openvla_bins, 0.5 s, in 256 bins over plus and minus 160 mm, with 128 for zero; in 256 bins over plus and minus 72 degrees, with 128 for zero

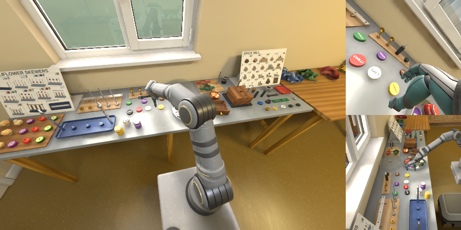R -114 -88 783, 1 66 76, -3 -76 65, 55, tips 13 5 105, 18 73 106, 3 73 105. Base. Camera 635, 0 -66 -75

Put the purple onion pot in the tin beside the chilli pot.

66 180 81 128 128 128 176 128 128 128 128 128 128 128 128 128 128 128 128
